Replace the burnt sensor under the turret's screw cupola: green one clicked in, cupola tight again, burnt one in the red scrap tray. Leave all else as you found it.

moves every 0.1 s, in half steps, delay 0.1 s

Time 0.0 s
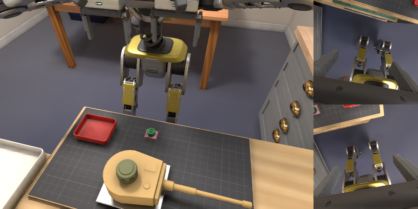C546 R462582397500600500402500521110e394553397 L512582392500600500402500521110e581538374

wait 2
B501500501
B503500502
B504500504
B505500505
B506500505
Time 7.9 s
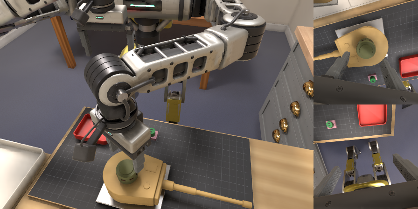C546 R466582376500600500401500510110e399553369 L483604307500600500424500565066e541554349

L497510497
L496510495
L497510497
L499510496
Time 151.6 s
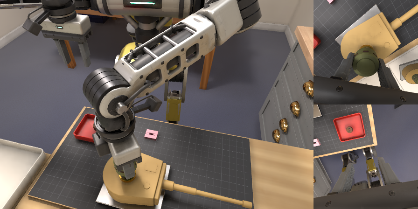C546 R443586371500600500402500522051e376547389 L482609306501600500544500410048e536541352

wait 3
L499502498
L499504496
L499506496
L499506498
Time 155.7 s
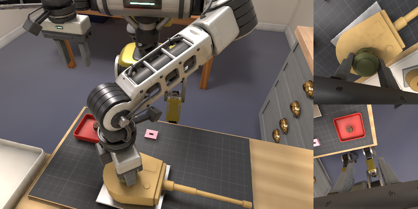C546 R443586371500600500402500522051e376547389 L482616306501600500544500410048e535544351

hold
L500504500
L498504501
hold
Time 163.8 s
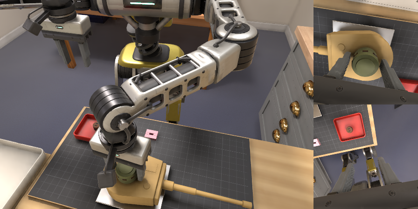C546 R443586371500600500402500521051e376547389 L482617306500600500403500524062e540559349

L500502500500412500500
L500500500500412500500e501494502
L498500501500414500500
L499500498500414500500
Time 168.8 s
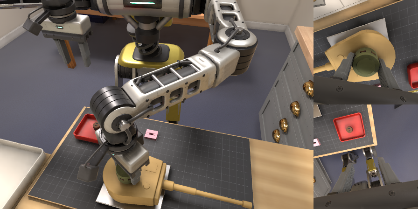C546 R443586371500600500402500522051e376547389 L482618306500600500428500570049e540562349

L500502500500580500500
L500502500500580500500
L498504501500582500500
L498502501500582500500
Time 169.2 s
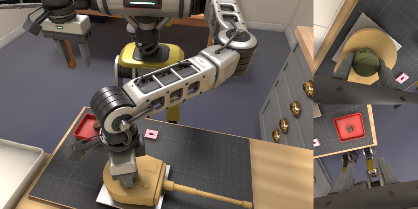C546 R443586371500600500402500522051e376547389 L482618306500600500489500599049e540563349

L498502501500582500500
L498502501500582500500
L498502501500582500500
L498502501500580500500
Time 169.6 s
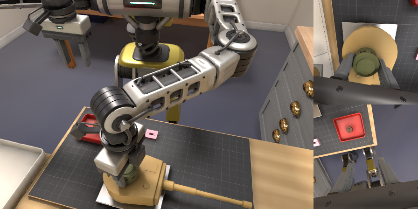C546 R443586371500600500402500522051e376547389 L482618305500600500542500591049e540564349

L499502503500578500500
L499502503500568500500
L499502503500556500500
L501502502500542500500
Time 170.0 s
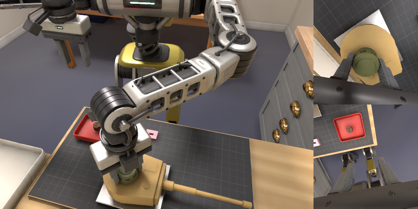C546 R443586371500600500402500522051e376547389 L482618305500600500588500548049e540564349

L501504502500526500500
L501504502500514500500
hold
hold
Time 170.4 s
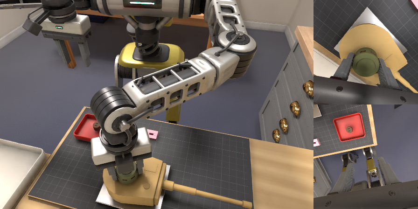C546 R443586371500600500402500522051e376547389 L482618305500600500596500527049e540564349

L499502503500500500514
hold
L499500503
hold
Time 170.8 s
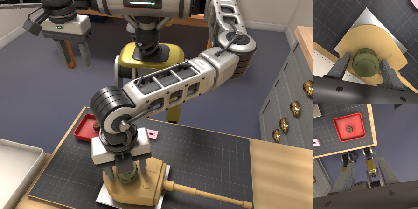C546 R443586371500600500402500522051e376547389 L482618306500600500597500526063e540564349

hold
hold
L499500498500492500500
L501500497500482500500
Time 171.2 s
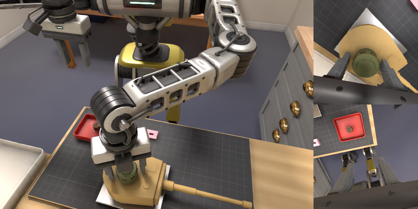C546 R443586371500600500402500522051e376547389 L482618306500600500597500526063e540564349

L500500500500468500500
L500500500500454500500
L500500500500438500500
L500500500500426500500
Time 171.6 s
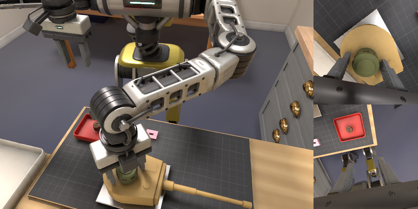C546 R443586371500600500402500522051e376547389 L482618305500600500588500548063e540565349

L500500500500420500500e500498500
L501500502500416500500
L500500500500414500500
L500500500500414500500
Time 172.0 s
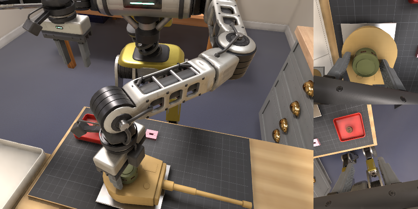C546 R443586371500600500402500522051e376547389 L482618306500600500546500589063e540565349

L500500500500414500500e500498500
L500500500500414500500
L500500500500414500500
L500502500500414500500
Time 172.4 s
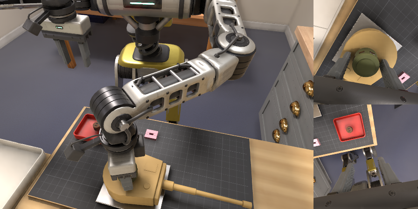C546 R443586371500600500402500522051e376547389 L482618306500600500475500597063e540565349

L500502500500414500500
L498500501501414502500e502498499
L500500500500414500500
L502498499500414500500
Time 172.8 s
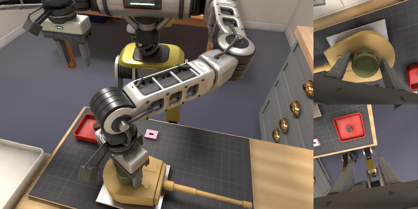C546 R443586371500600500402500522051e376548389 L482618306500600500427500568063e540566349

L500498500500414500500
L500500500500414500500
L498500501500414500500
L498502501500414500500e498498501
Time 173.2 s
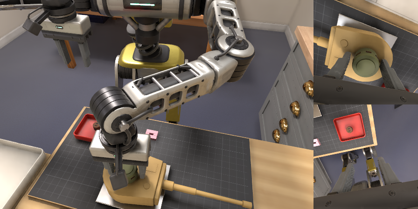C546 R443586371500600500402500522051e376548389 L482618306500600500400500502063e540567349

L500500500500414500500
L500500500500414500500
L500502500500414500500
L500500500500414500500
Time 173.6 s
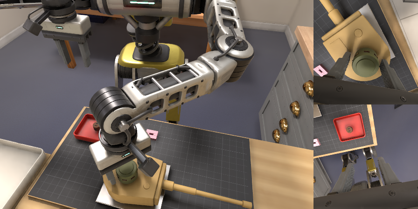C546 R443586371500600500402500521051e376547389 L482618306500600500419500441063e539567349

L502500499500414500500e502500499
L503500501498414501500
L502500499498414501500
L500500500500420500500
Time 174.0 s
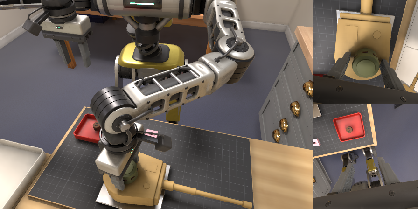C546 R443586371500600500402500522051e376548389 L482618306500600500471500404063e540568349

L500500500500432500500
L500500500500446500500
L500500500500462500500
L498500501500478500500e500494500
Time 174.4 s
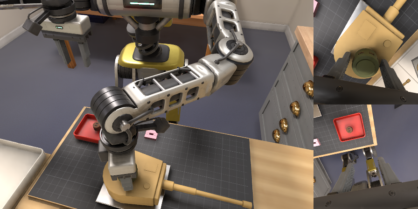C546 R443586371500600500402500522051e376547389 L482618305500600500518500402063e540569349

L498500501500490500500
hold
hold
L500500500500500500460
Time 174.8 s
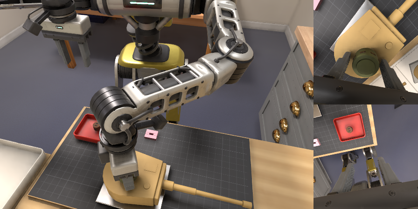C546 R443586371500600500402500521051e376547389 L482618306500600500525500403063e539568349

L500500500500500500460
L500500500500500500460
L500500500500500500490
L500500500500500500490
L500500500500500500490
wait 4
L500502500500504500500
L500502500500510500500
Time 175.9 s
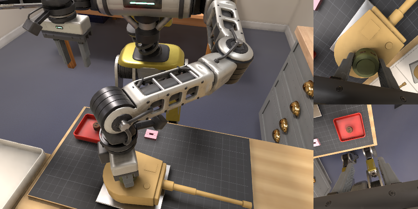C546 R443586371500600500402500522051e376547389 L482618306500600500525500403049e539568349

L500504500500522500500
L500504500500534500500
L500504500500548500500
L500504500500564500500
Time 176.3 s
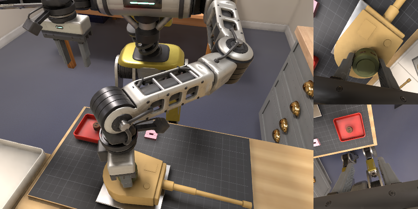C546 R443586371500600500402500522051e376547389 L482618306500600500510500401049e539568349

L500502500500574500500
L500502500500580500500
L500504500500582500500
L500502500500582500500
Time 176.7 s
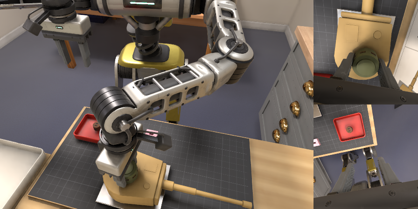C546 R443586371500600500402500522051e376547389 L482618306500600500459500409049e540568349

L500502500500580500500
L500502500500580500500
L500502500500582500500
L500504500500582500500
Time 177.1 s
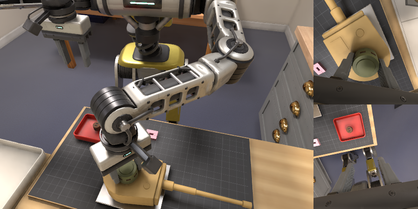C546 R443586371500600500402500522051e376547389 L482618306500600500414500449049e540568349

L500502500500582500500
L500502500500582500500
L500502500500582500500
L500502500500582500500
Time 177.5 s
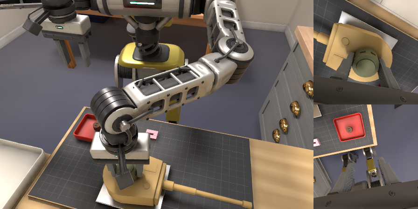C546 R443586371500600500402500522051e376547389 L482618306500600500400500508049e540568349

L500502500500580500500
L500502500500580500500
L500502500500582500500
L500502500500582500500
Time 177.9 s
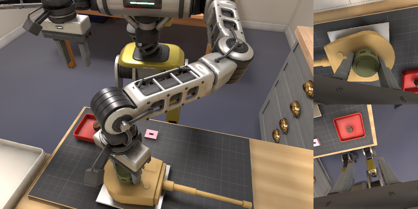C546 R443586371500600500402500522051e376547389 L482618306500600500423500564049e540568349

L500502500500582500500
L500502500500582500500
L500502500500582500500
L500502500500580500500
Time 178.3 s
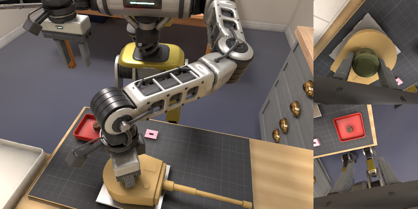C546 R443586371500600500402500522051e376547389 L482618306500600500475500597049e539568349

L500502500500580500500
L500502500500582500500
L500502500500582500500
L500502500500582500500
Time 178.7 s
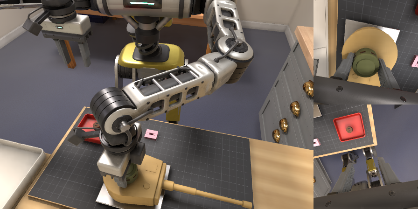C546 R443586371500600500402500522051e376547389 L482618306500600500535500594049e539568349

L500502500500580500500
L500502500500576500500
L500502500500568500500
L500502500500556500500
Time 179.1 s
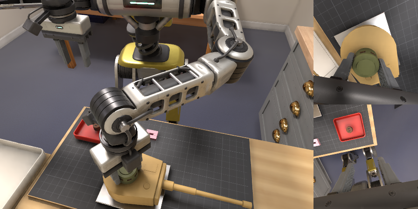C546 R443586371500600500402500522051e376547389 L482618306500600500581500558049e539568349

L500502500500542500500
L500502500500526500500
L500502500500514500500
hold
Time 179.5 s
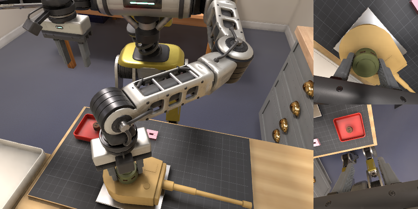C546 R443586371500600500402500522051e376547389 L482618306500600500596500529049e539568349

hold
L500500500500500500514
hold
hold
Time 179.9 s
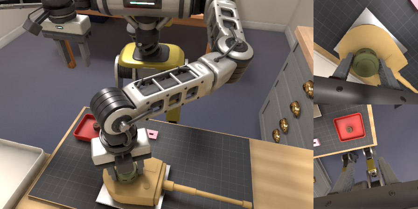C546 R443586371500600500402500522051e376547389 L482618306500600500597500526051e539568349

hold
hold
L501500497500490500500
L501500497500480500500
L500500500500464500500
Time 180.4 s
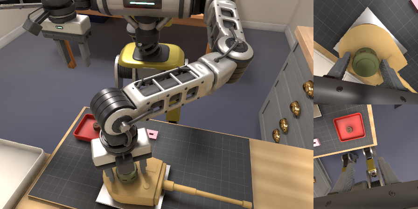C546 R443586371500600500402500522051e376547389 L482618305500600500595500531063e539568349

L499500503500448500500
L499500503500432500500
L500500500500420500500
L500500500500416500500
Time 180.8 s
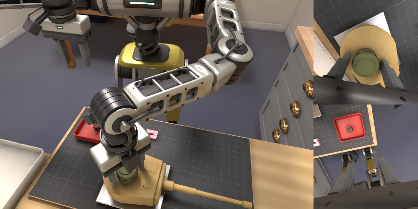C546 R443586371500600500402500522051e376547389 L482618306500600500574500568063e539569349

L498500501500414500500e500498500
L498500501500412500500
L500500500500412500500
L500500500500412500500
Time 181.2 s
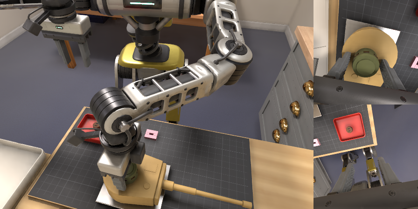C546 R443586371500600500402500522051e376547389 L482618306500600500517500599063e539569349

L500500500500414500500
L500500500500414500500
L500500500500412500500e500500500
L500500500500412500500
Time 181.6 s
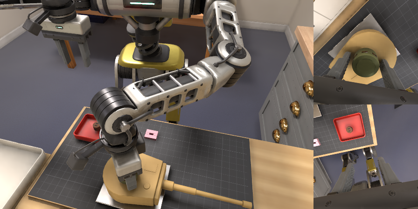C546 R443586371500600500402500522051e376547389 L482618306500600500453500588063e539571349

L500500500500414500500
L501500502500414500500
L500500500500412500500
L502500499500412500500
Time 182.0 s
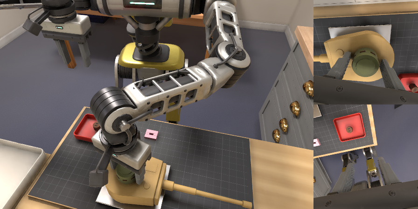C546 R443586371500600500402500521051e376547389 L482618306500600500409500542063e539572349

L500500500500412500500e500502500
L500500500500414500500
L500500500500414500500
L500502500500412500500
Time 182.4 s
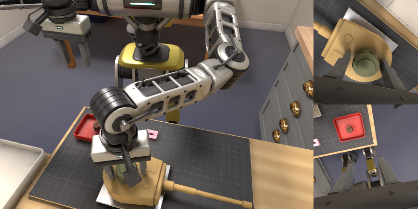C546 R443586371500600500402500522051e376548389 L482618306500600500403500477063e538573350

L501502497500412500500
L502500499500414500500
L502498499500416500500e500502500
L500500500500426500500
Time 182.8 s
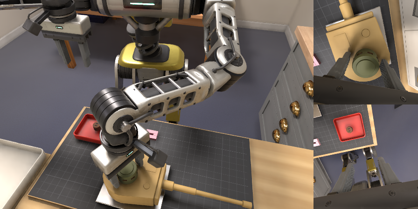C546 R443586371500600500402500522051e376548389 L482618305500600500431500428063e538575350

L500500500500438500500
L499502503500458500500
L500500500500474500500
L500500500500488500500
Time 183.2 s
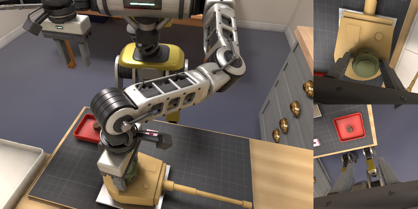C546 R443586371500600500402500522051e376548389 L482618306500600500472500404063e537576350

hold
hold
hold
L500500500500500500460
L500500500500500500460
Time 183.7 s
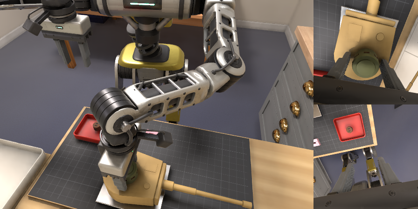C546 R443586371500600500402500522051e376548389 L482618306500600500476500403063e537576350

L500500500500500500460
L500500500500500500490
L500500500500500500490
L500500500500500500490
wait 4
L500500500500506500500
L500502500500514500500
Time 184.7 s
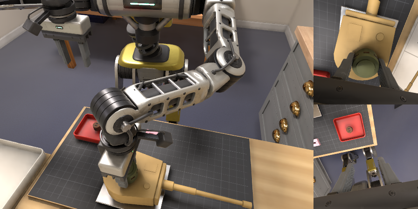C546 R443586371500600500402500522051e376548389 L482618306500600500475500403048e537576350

L500502500500526500500
L500504500500538500500
L500504500500550500500
L500504500500560500500
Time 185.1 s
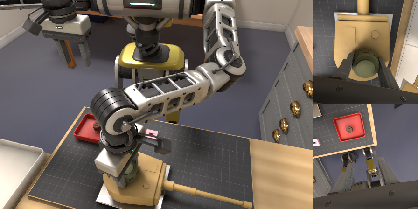C546 R443586371500600500402500522051e376548389 L482618305500600500458500409048e537576350

L500502500500568500500
L500504500500572500500
L501502502500574500500
L501504502500574500500
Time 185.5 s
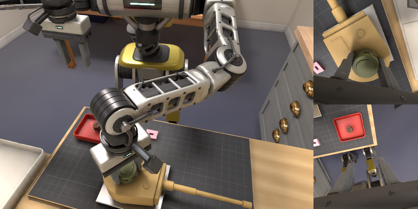C546 R443586371500600500402500522051e376548389 L482619305500600500416500445048e538575350

L501502502500574500500
L501504502500572500500
L501502502500566500500
L501502502500562500500
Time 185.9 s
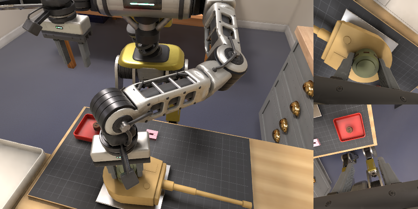C546 R443586371500600500402500522051e376548389 L482619305500600500400500496048e538574350

L503502501500558500500
L503502501500554500500
L503504501500542500500
L500500500500498500500
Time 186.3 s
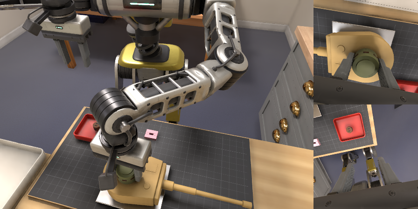C546 R443586371500600500402500522051e376548389 L482619305500600500406500534049e538574350

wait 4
L501500497500500500500
hold
L501500497500502500500
L501500497500504500500
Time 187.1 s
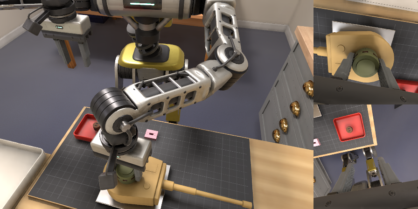C546 R443586371500600500402500522051e376548389 L482619306500600500405500532048e538574350

L501500497500506500500
L501500497500506500500
L501500497500506500500
L501500497500506500500
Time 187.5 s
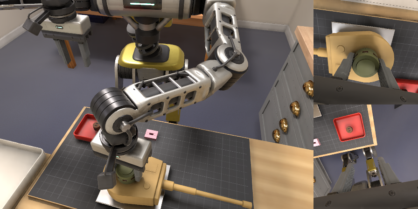C546 R443586371500600500402500522051e376548389 L482619306500600500406500534048e538574350

L501500497500506500500
L502500499500506500500
L502500499500506500500
L502500499500506500500
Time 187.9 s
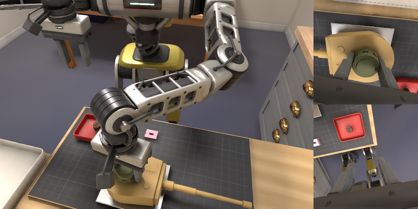C546 R443586371500600500402500522051e376548389 L482619306500600500407500537048e538574350

L502498499500508500500
hold
L500500500500500500500
hold
hold
hold
hold
L502500499500502500500
hold
L502500499500504500500
L502502499500506500500
hold
L500502500500508500500
hold
L500500500500500500500
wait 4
L500500500500500500532
hold
hold
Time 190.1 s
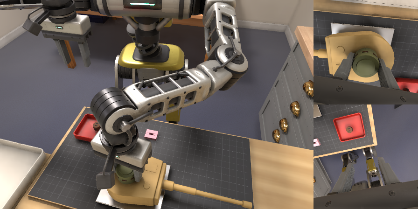C546 R443586371500600500402500522051e376548389 L482619306500600500407500537048e538574350

hold
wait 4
L500494500
L500488500
L499476498
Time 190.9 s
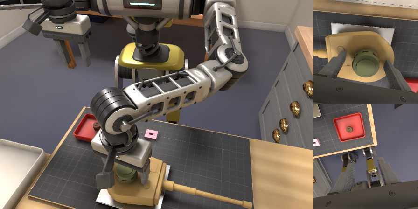C546 R443586371500600500402500522051e376548389 L482618306500600500407500537080e538574350

L497468499
L499458503
L505452507
L519446519e528474496
